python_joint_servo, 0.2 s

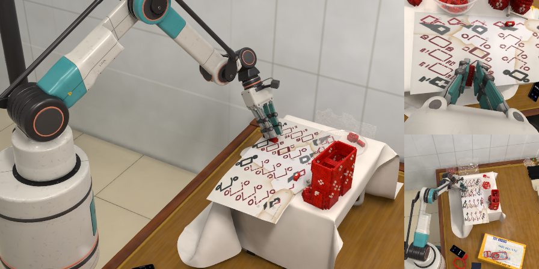R joints -24 58 138 -35 87 86, 752 166 321, 28 -50 -82, -87 -49 0, 17. Torso joints 7. Camera 121 -1487 1449, 19 82 -55, 97 -24 -1
arm.servo_j([-0.422, 1.010, 2.410, -0.612, 1.515, 1.494])
arm.gripper.move(0.017)
torso.move(0.007)

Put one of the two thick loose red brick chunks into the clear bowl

arm.servo_j([-0.424, 0.973, 2.379, -0.612, 1.516, 1.496])
arm.gripper.move(0.000)
